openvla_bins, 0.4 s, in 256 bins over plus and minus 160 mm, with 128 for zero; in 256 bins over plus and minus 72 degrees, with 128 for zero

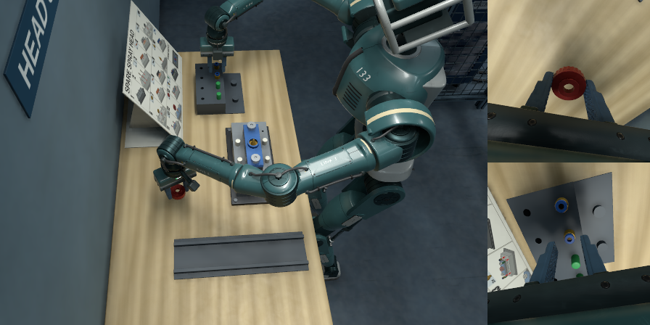R -94 -332 1518, -5 56 83, 99 -5 9, 35. L -198 85 1294, -5 57 82, -87 39 -32, 45. Base. Camera 1179, 5 -56 -83

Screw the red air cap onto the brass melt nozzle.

128 128 128 128 128 128 81 180 85 120 131 91 73 82 128 128 128
